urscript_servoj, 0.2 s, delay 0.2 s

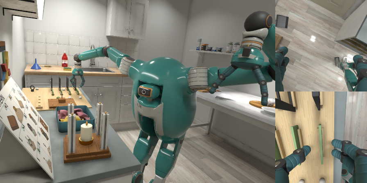R joints 103 134 -132 57 -55 71 -43, 34 -809 81, 0 0 -100, -91 42 0, 42, tips 0 -30 146, 12 29 147, -12 29 147. L joints 117 125 -67 117 -66 100 -67, 325 453 338, 30 0 -95, 0 -100 0, 126, tips 0 75 145, 12 -74 147, -12 -74 147. Torso joints 453. Base. Camera 967 548 451, -78 -59 -23, -62 78 10
servoj([1.8054, 2.3435, -2.3048, 0.9907, -0.9567, 1.2319, -0.7555]) # right
rq_move(171) # right
set_thumb([0.000, -0.030, 0.146]) # right
set_index([0.012, 0.029, 0.147]) # right
set_middle([-0.012, 0.029, 0.147]) # right
servoj([2.0370, 2.1739, -1.1728, 2.0333, -1.1578, 1.7453, -1.1684]) # left
rq_move(0) # left
set_thumb([0.000, 0.075, 0.145]) # left
set_index([0.012, -0.074, 0.147]) # left
set_middle([-0.012, -0.074, 0.147]) # left
set_torso([0.453])
set_base([0.000, 0.000, 0.0000])

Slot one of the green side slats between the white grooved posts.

servoj([1.8086, 2.3424, -2.3128, 0.9962, -0.9559, 1.2239, -0.7518]) # right
rq_move(170) # right
set_thumb([0.000, -0.030, 0.145]) # right
servoj([2.0371, 2.1743, -1.1734, 2.0329, -1.1578, 1.7448, -1.1692]) # left
set_base([0.000, 0.000, -0.0002])
